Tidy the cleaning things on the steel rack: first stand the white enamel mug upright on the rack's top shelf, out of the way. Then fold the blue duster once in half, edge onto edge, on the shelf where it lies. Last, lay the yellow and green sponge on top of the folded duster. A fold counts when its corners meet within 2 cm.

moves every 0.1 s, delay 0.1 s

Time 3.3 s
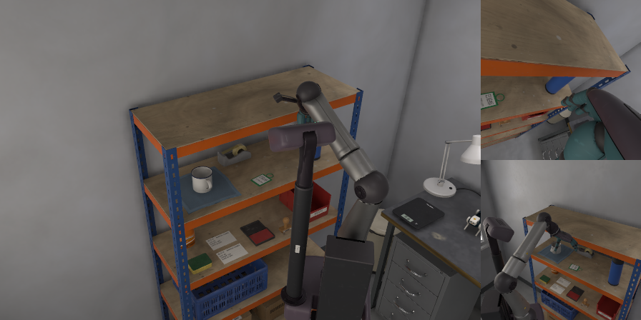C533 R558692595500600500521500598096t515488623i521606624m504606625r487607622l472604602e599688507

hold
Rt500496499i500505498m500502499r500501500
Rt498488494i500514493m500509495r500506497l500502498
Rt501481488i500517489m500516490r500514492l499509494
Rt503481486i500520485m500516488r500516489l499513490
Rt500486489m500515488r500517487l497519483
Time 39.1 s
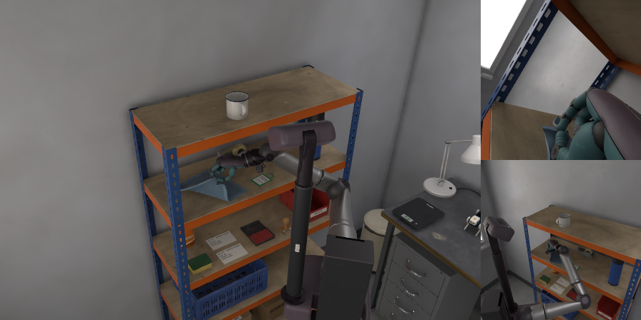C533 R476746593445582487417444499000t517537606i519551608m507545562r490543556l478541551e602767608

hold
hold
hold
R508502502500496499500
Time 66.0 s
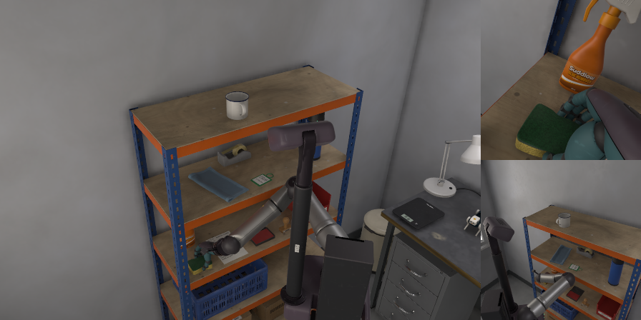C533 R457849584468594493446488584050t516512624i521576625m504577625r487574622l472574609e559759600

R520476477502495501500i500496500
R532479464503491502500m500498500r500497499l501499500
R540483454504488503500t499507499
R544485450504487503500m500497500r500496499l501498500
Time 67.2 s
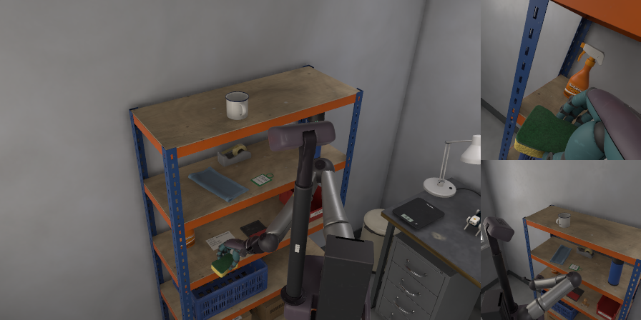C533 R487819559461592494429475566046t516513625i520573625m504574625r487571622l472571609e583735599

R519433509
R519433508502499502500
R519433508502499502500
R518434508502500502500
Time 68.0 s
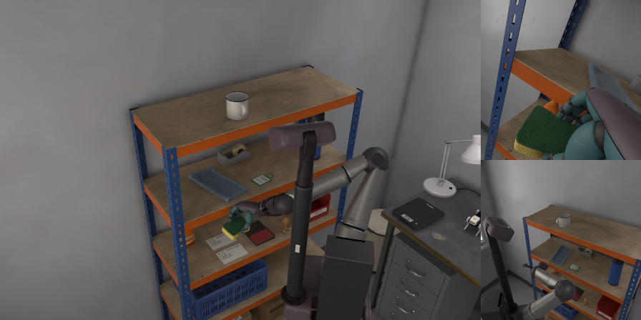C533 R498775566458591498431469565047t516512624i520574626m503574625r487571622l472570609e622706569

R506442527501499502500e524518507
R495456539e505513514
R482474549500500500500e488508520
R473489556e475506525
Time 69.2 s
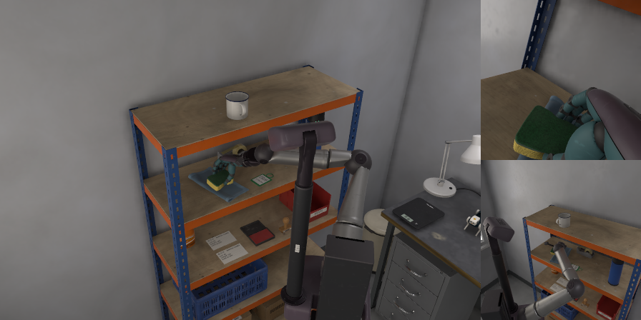C533 R479754613458591497430470565047t516512624i520574626m503574625r487571622l472570609e609721589

R469508554497500497500e453530524
R474513546495501494500e452528520
R480518534492501491500
R486519522492501491500
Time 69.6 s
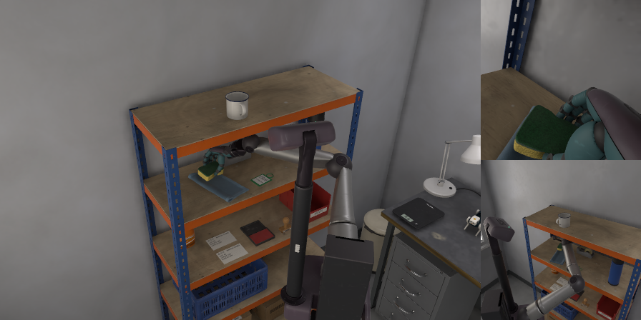C533 R468756632461592494429474566047t516512624i520574626m503574625r487571622l472570609e594731597

R492516512493500492500
R496510505495500495500
hold
hold
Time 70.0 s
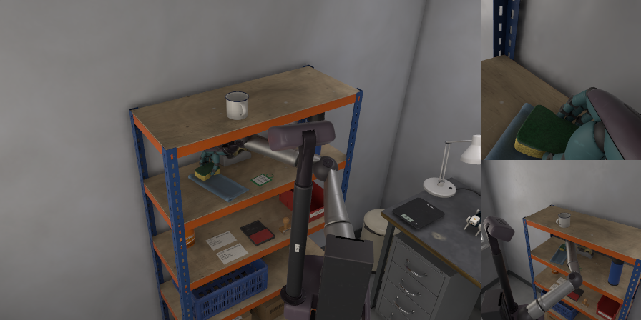C533 R464762637470594486427487567047t516512624i520574626m503574625r487570622l472570609e584736600

hold
hold
Rt499505500i500499500m501501500r501500500l500502500
Rt499498500i501507500m501508500r500509500l500508501
Rt499491500i501516500m500516500r501517500l499521499
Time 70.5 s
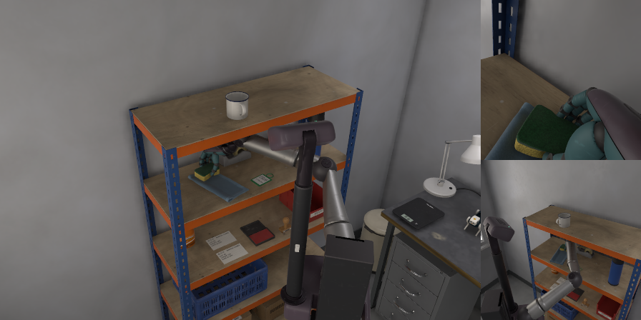C533 R464763638471594485427488568048t516512625i520575626m504575626r487571622l472571609e583736600

Rt499489500i500517500m500517500r500521499l499522498
Rt500490499i500515499m500513499r501517499l501516497
Rt500495500i500506500m500506500r500509499l501506498
Rt500499500i500501500m500502500r500502500
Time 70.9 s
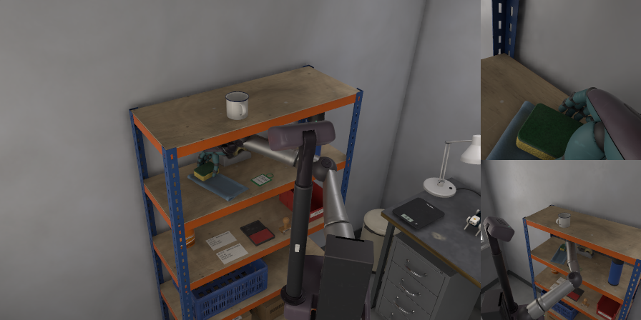C533 R464763638471594485427488568078t515500624i521594625m504593625r488594622l472594607e583736600

hold
R502496498503500502500r500499500
R503489497507500504500
R506481493512500507500
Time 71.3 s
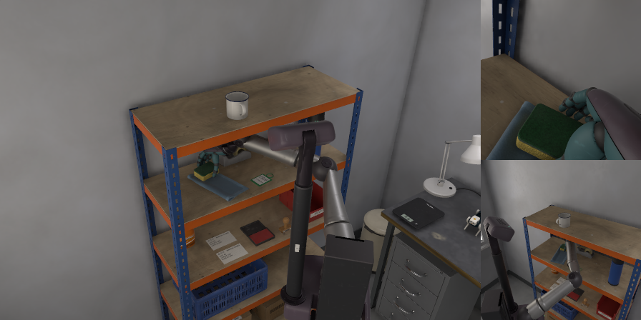C533 R464762637470594486427486567079t515500624i521593626m504594625r488594622l473592608e584736600

R509476487516500510500
R517476476516500510500e538475486
R527480461513500508500e546470479
R535485449509500506500e550467473
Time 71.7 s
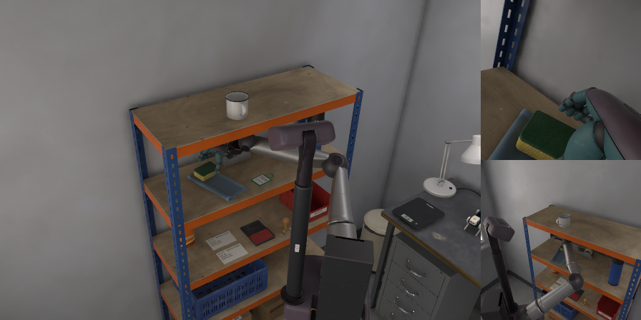C533 R467755634460592502430468564079t515500624i521593626m504594625r488594622l473592608e593730597

R539490442506500504500e549466467
R540493439e546468464
R540495438e543472463
R539495438500499500500e541477463
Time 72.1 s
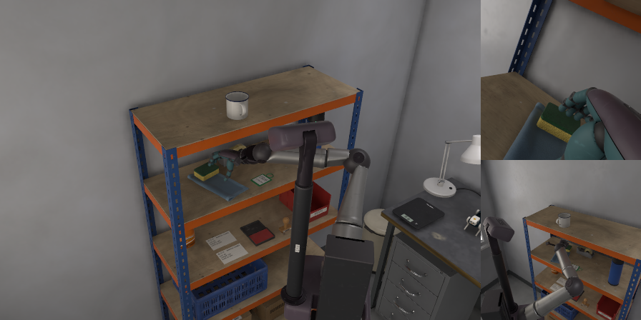C533 R480751616456589509432460562079t515500624i521593626m504594625r488594622l473592608e609718587

R539495439e540482463
R539495439e539488465
R540495438e539494467
R538495441e537500472
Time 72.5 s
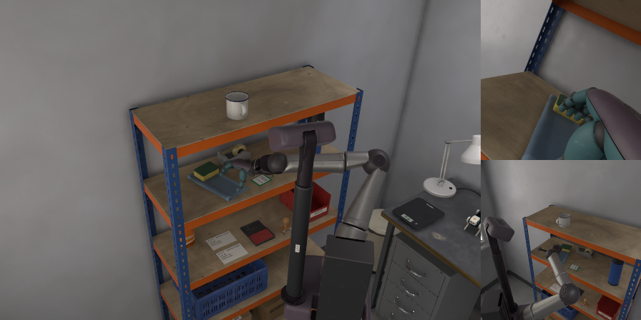C533 R493750596455589509432460561078t515500624i521593626m504594625r488594622l473592608e623711574

R535495446e534505478
R528495457e527507485
R520496469e519507492
R512497482e511505497
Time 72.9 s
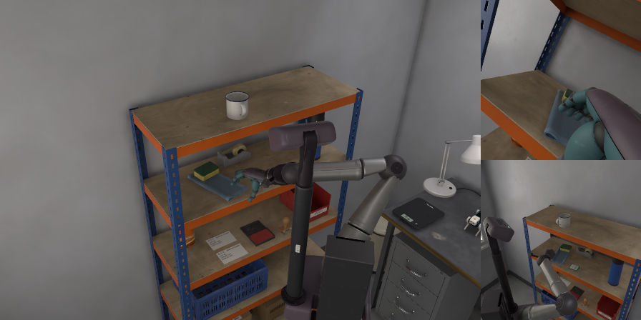C533 R504749580455589509432460561078t515500624i521593626m504594625r488594622l473592608e635711566

R506498491e505503499
Re502502500
hold
hold
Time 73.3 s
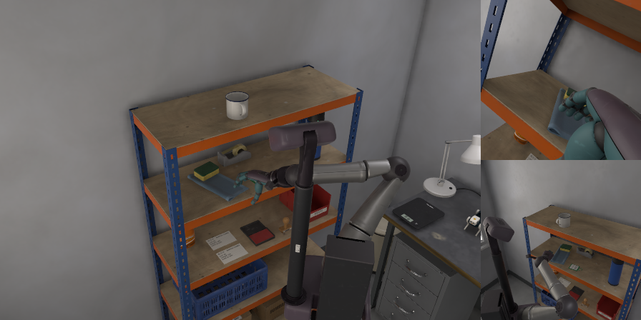C533 R506748577456589508431460561078t515500624i521593626m504594625r488594622l473592608e638712565

hold
hold
hold
hold
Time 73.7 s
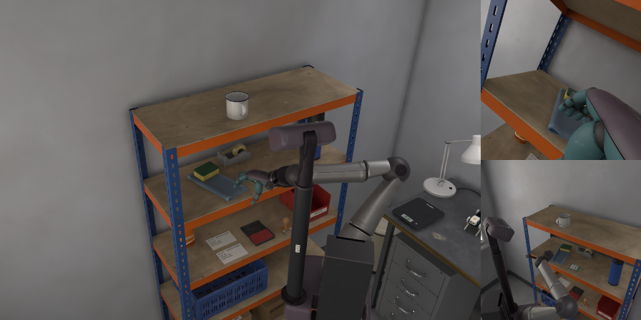C533 R506748577456589508431460561078t515500624i521593626m504594625r488594622l473592608e638713565

hold
hold
hold
hold
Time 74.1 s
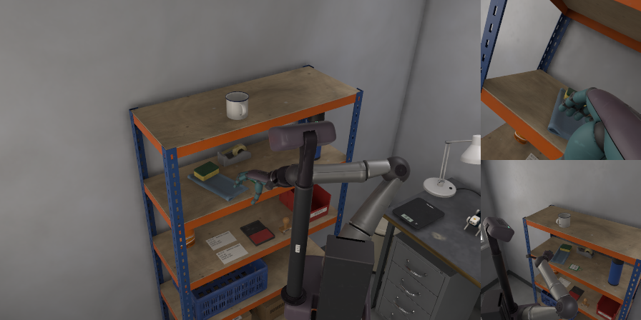C533 R506748577456589508431460561078t515500624i521593626m504594625r488594622l473592608e638713565

done
